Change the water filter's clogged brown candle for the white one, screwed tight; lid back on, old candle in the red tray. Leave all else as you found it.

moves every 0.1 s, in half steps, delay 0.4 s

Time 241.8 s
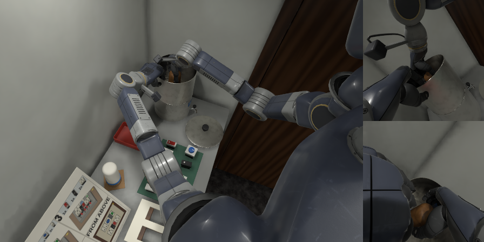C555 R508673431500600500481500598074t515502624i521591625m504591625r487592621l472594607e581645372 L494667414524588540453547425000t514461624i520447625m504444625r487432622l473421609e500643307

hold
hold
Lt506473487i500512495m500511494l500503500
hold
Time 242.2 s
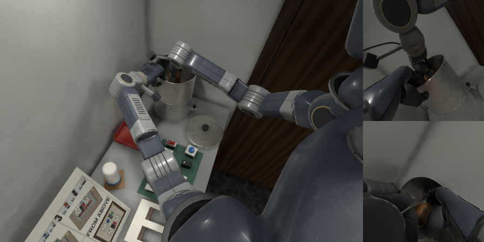C555 R508674431500600500506500600074t515502624i521591625m504591625r487592621l472594607e576642372 L494667414524588540453547425000t514461624i520447625m504444625r487432622l473421609e500643307

hold
Rt500506500i500494500m500495500r500494500l501495502
hold
Rt500506500i500494500m500495500r500495500l500495501
Rt500505500i500495500m500495500r500495500l500496500
Rt500505500i500494500m500495500r500495500l500496500
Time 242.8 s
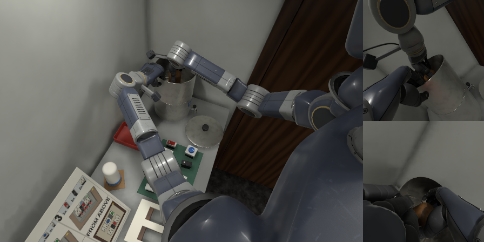C555 R508674432500600500508500600074t515502624i521591625m504591625r487592621l472594608e576642372 L494667414525588540453547425000t514461624i520447625m503444625r487432622l472421609e500643307

Rt500505500i500495500m500495500r500495500l500495500
Rt500504500i500495500m500495500r500495500l500495500
Rt500499500i500495500m500495500r500495500l500495500
Rt500499500i500495500m500495500r500495500l500496500
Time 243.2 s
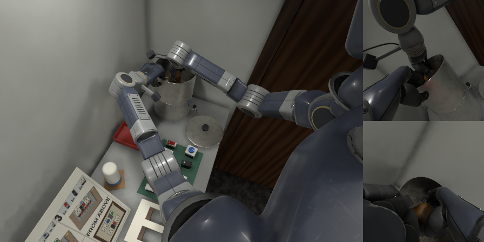C555 R508674432500600500508500600061t515509624i521584625m504585625r487585621l473587609e576642372 L494667414525588540453547425000t514461624i520447625m503444625r487432622l472421609e500643307

Ri500495500m500495500r500495500l500495500
Ri500495500m500495500r500495500l500495500
Rt500509500i500497500m500499500r500495500l500495500
Rt501525496i500490498m500495498
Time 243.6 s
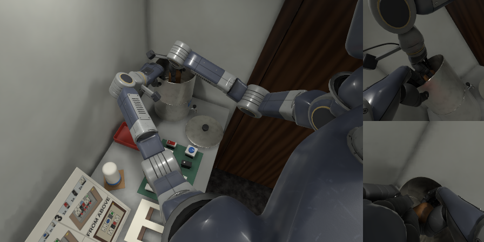C555 R508674431500600500508500600050t515512624i521576625m504578625r488578621l473580609e576642372 L494667414525588540453547425000t514461624i520447625m503444625r487432622l472421609e500643307

Rt503538490i500483495m500491497
Rt503539489i499480495m500489497
Rt503539488i499477494m500485496r500498500l500497500
Rr500497500
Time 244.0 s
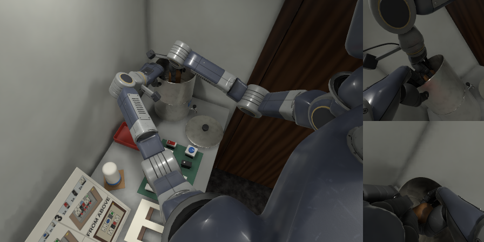C555 R508674432500600500508500600047t515513624i521574626m504576626r488572621l473574609e576642372 L494667414525588540453547425000t514461624i520447625m503444625r487432622l472421609e500643307

Rt504539488m501485496
Ri499476493
R502498499500498500500r500495499 Lt506474488i500511495m502512493l500504500
R500498497500492500500
R500498497500486500500
R499498498500478500500
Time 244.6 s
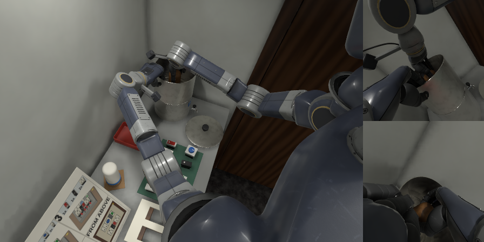C555 R508674431500600500508500600044t515516624i521574625m504576625r487569622l473570609e576642372 L494667414525588540453547425000t514461624i520447625m503444625r487432622l472421609e500643307

R499498496500474500500t501540487r500499500
R499498496500474500500 L500500497499498498500
R501498494500472500500t498539487r500501500
R499496496500472500500t496539488r500502500
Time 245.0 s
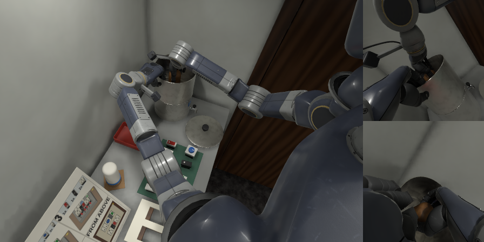C555 R508674431500600500502500600044t517515624i521574625m504575625r487567621l473570609e577643372 L494667414525588540453547425000t515461624i522447625m505444625r487432622l473422609e500642307

R499496496500472500500t494538488m501487496r501500500
R501496494500472500500r501497499 Li498510496r500504499l501504500
R499496493500470500500
R501496492500470500500
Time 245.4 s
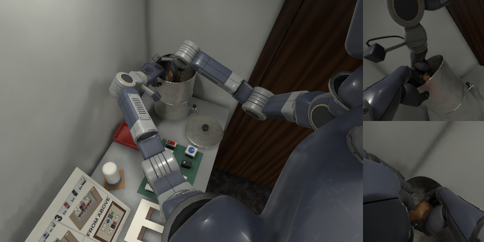C555 R508674432500600500483500599043t521517624i521575625m503575625r487566621l473570609e581644372 L494667414524588540453547425000t515461624i522447625m505444625r488433622l473422609e500643307

R501496492500472500500t494538488m502486496
R502498493500472500500e518496506
R502498496500476500500
R503496498500482500500
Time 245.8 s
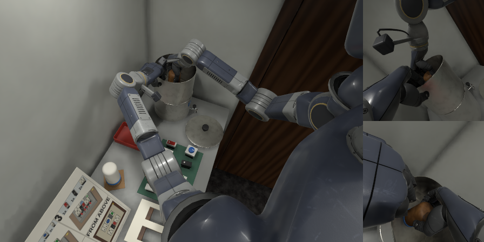C555 R508674431500600500461500592044t519517624i521575625m503575625r488567621l473570609e585646372 L494667414524588540453547425000t515461624i520447625m505444625r488433622l473423608e500643307

R503496498500488500500
hold
hold
R503496498500492500500
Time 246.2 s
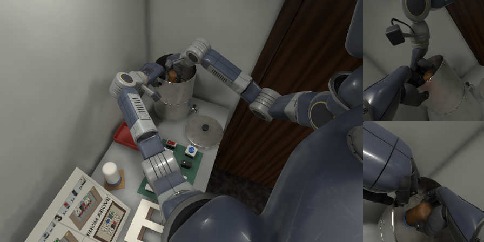C555 R508674431500600500444500583044t514516624i521574625m504576626r488568621l473570609e588646372 L494667414524588540453547425000t515461624i520447625m505444625r488433622l473423608e500643307

R503496498500480500500
R503496498499470498500
R505496496499462498500
R505496496500458500500
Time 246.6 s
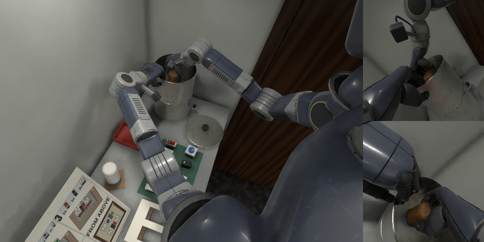C555 R508674430500600500440500580044t514516624i521574625m504576626r488568621l473570609e589646372 L494667414524588540453547425000t515461624i520447625m505444625r488433622l473423608e500643307

R505496496500456500500
R505496496498456501500t502538488r500494499
R506494498498456501500
R506494498499456498500 Lm499513493
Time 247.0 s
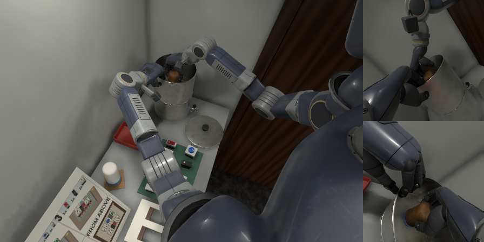C555 R508674430500600500422500563044t514516624i521574625m504576626r488569621l473570609e591645373 L494667414524588540453547425000t515461624i520447625m505444625r488433622l473423608e500643307

R506494498499456498500
R506494495500456500500
R506494495500458500500 L498500497m503511493r500505499
R505494496500466500500
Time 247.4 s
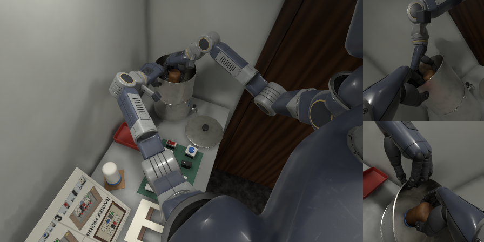C555 R508673430500600500406500534044t514516624i521574625m504577626r487568622l473570609e592642376 L494667414524588540453547425000t515461624i520447625m505444625r488433622l473423608e500643307

R505494496500474500500
R505494496499486498500 Li500510496m500513493
Rt503538488r501494498
hold
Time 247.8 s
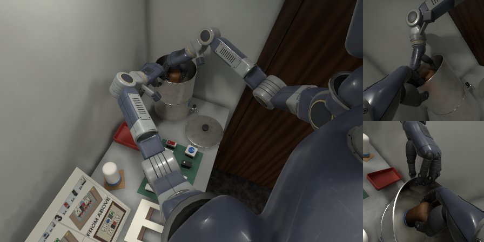C555 R509673430500600500400500506044t514516624i521574625m504577626r487568622l473570609e591638380 L495667414524588540453547425000t514461624i520447625m503444625r487433622l473422608e500643307

hold
Rt501520496i499488497m500492498r500497499
Rt499500500i500499500m500499500r499500500
Rt500499500i500501500m500501500r500501500l500502500
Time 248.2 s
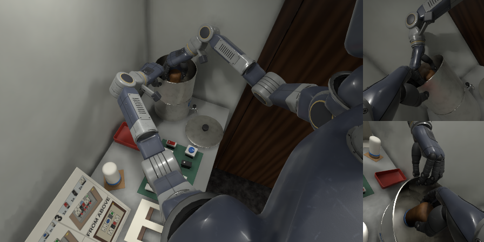C555 R509673429500600500400500494044t514516624i521574625m504576626r488568622l473570609e589636381 L494667414524588540453547425000t515461624i520447625m503444625r487433622l473422608e500643307

Rt500497500i500502500m500502500r500503500l500503500
Rt500497500i500503500m500503500r500504500l500505500
Rt500493500i500507500m500507500r501508500l500512500
R499498496500500500500t501487500i500516500m500515499r500519500l501516500
Rt501490500i500512500m500512499r500515500l501513499 Lt505475489
Rt501495499i500505499m500504499r500511500
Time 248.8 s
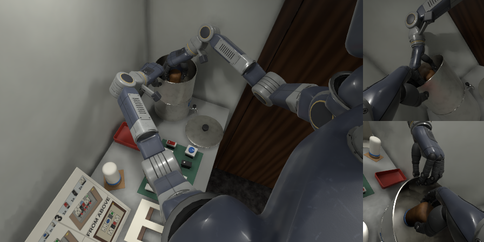C555 R509673429500600500400500494049t514514624i521577626m504579626r487570622l472571609e589636381 L495667414524588540453547425000t514461624i520447625m503444625r487433622l473422608e500642307

Rt501500500l500503499
Rt500501500
R500498497m500499500
Rl499502499
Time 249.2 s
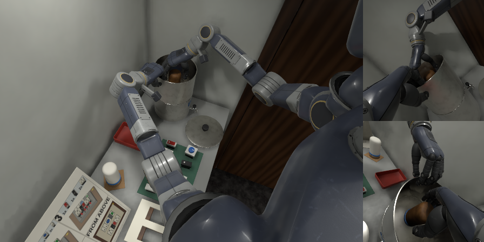C555 R510673429500600500400500494075t515503625i522591626m504593625r487588622l473589609e589636381 L494667414524588540453547425000t514461624i520447625m503444625r487433622l473422608e500642307

hold
hold
R499498498500508500500
R499498498500518500500e510506497
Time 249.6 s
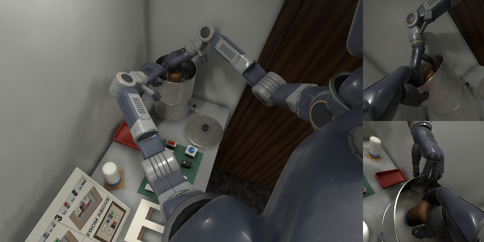C555 R509673429500600499400500494074t515503624i522591625m504591625r488591622l473592608e589636381 L494667414524588540453547425000t514461624i520447625m503444625r487433622l473422608e500642307

R498500497500528500500
R498500497500534500500
R496498498502536499500
R496498498502538499500 Lt504475489i500509496m502513492l500504501
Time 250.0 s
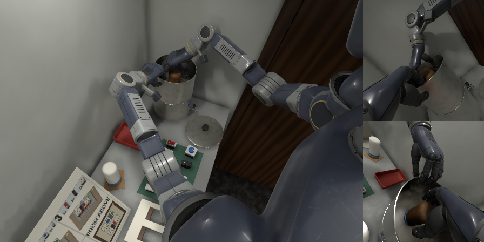C555 R509673429500600499400500497073t515503624i522591625m504591625r488591622l473589609e589636381 L494667414524588540453547425000t514461624i520447625m503444625r487433622l473422608e500642307

R496498498500538500500
R497500500500538500500
R498498501502538499500 Li499508497r501506498l500503500
R497498500502538499500
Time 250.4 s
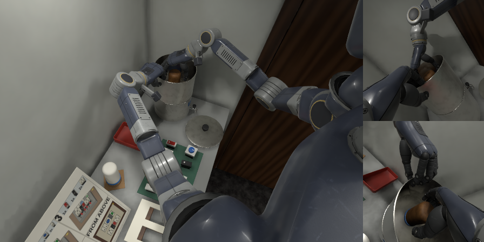C555 R509673430500600499402500520073t515503624i522591625m504591625r488591622l473589609e592640379 L494667414524588540453547425000t514461624i520447625m503444625r487433622l473422608e500643307

R497498500500538500500
R497500500500538500500
R497500500500538500500
R496500498500538500500e489500499
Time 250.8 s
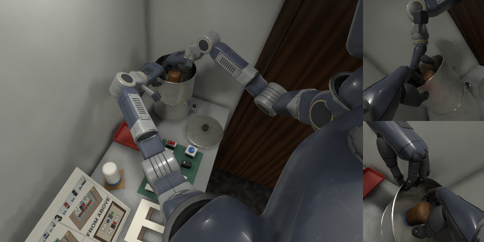C555 R509673430500600500412500548073t515503624i522591625m504591625r488591622l473589609e592643376 L494667414524588540453547425000t514461624i521447625m502444625r487433622l472422609e500643307

R496498498502538499500
R497498500502538499500
R497500500500538500500
R497500500500538500500
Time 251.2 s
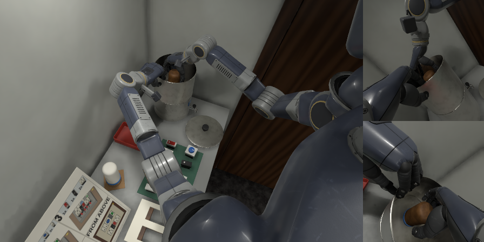C555 R508673431500600499430500571073t515503624i522591625m504591625r488591622l473589609e590645373 L494667414524588540453547425000t514461624i521447625m502444625r488434622l472422609e500643307

R497500500502538499500
R497498500502538499500
R499498498500538500500
R499498498500538500500
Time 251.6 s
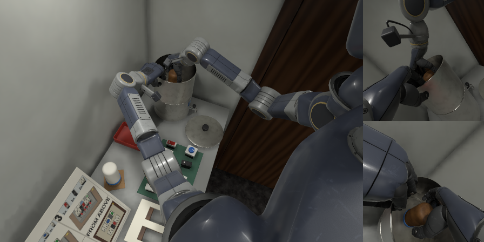C555 R508673431500600500453500588073t515503624i522591625m504591625r488591622l473589609e587645373 L494667414524588540453547425000t514461624i521447625m502444625r488434622l472422609e500643307

R497500500502538499500 Lm503514491r500505498
R497500500502536499500
R499498498500528500500
R502498499500520500500
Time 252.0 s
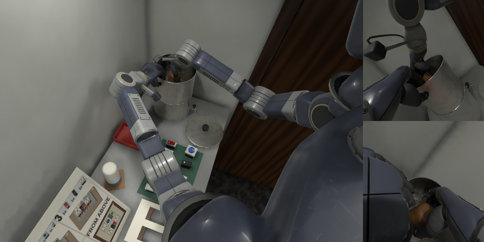C555 R507673432500600500481500598073t515503624i522591625m504591625r488591622l473589609e581644372 L494667414524588540453547425000t514461624i521447625m502444625r488434622l472422609e500643307

R502500499500512500500
hold
R500498497 Lm496513492r500504499l501504500
hold
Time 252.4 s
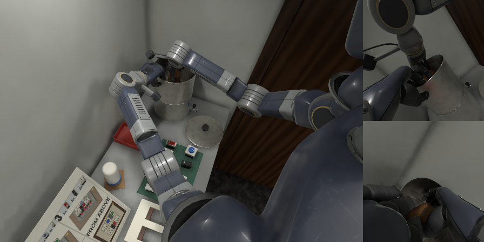C555 R507673432500600500507500600073t515503624i522591625m504591625r488591622l473589609e575642373 L494667414524588540453547425000t515461624i521447625m509445624r488433621l473422609e500643307

Rt500505500i499494500m500496500r500497500l500498500
Ri499493500m500495500r500496500l500497500
Rt500505500i500494500m500495500l499498500
Rt500505500i500494500m500495500r500496500l499501499 Lt505476490m497514492r500505498l501503500
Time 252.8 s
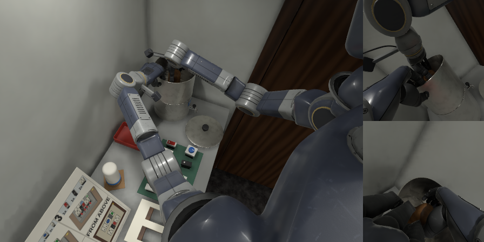C555 R507674432500600500512500599073t515503624i522591625m504591625r488591622l473589609e574641373 L494667414524588540453547425000t515461624i521447625m509445624r488433621l473422609e500643307

Rt500505500i500494500m500495500r500496500l499503498
Rt500505500i500495500m500495500r500496500l499504498
Rt500504500i500495500m500495500r500495500l499508498 Lt507475489m503512493r500504499
Rt500504500i500495500m500495500r500495500
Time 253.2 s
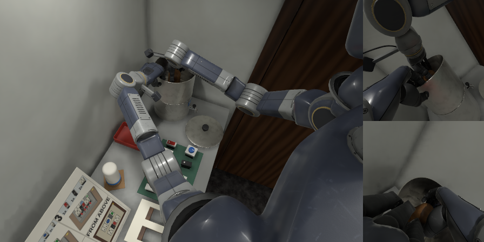C555 R507674432500600500512500599063t515507624i521584625m504586625r488588622l474583611e574641373 L494667414524588540453547425000t514461624i521447625m508445624r488433621l473422609e500643307

Rt500504500i500496500m500495500r500495500
Rt500499500i500501500m500495500r500495500
Rt500501500i500500501m500501500r500493500 Lm500513492
Rt501516498i500492499m500497499r500494500
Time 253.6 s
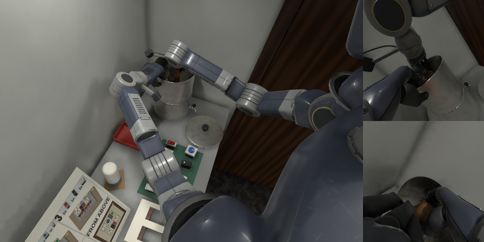C555 R507674432500600500512500599051t515513624i521578625m504580625r488583622l473584611e574641373 L495667414524589539453546425000t513461624i521447625m502445624r487435621l473423608e500642307

Rt502531493i500484497m500493498l500499500
Rt503540488i499479495m500489497
Rl500498501
Rt504539488i499477494m501486497r500497500l500498501
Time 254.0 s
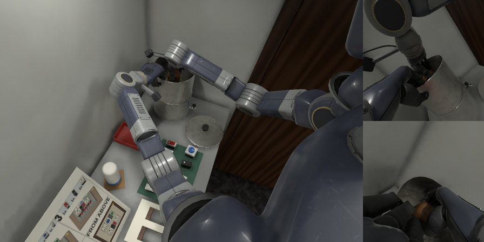C555 R507674432500600500512500599050t515513624i521577625m504577625r488576622l472590609e574641373 L494667414524589539453546425000t514461624i521447625m505445624r487434621l474423608e500642307

hold
Rl500499500
Rl500501500 Lm501513493l499503501
R499498498500498500500
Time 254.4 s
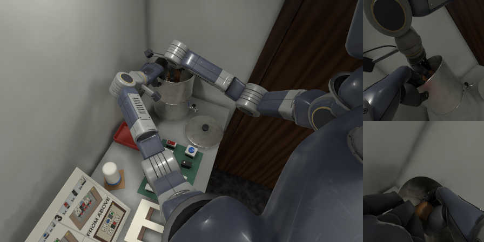C555 R507674432500600500512500599044t515517624i521575625m504577625r488572622l472589609e574641372 L494667414524589539453546425000t514461624i521447625m504445624r487435621l474423608e500642307

R500498497500492500500
R500498497500484500500 Lt507475489m500513492l499502500
R499498496500474500500e524504504
R501498494500464500500
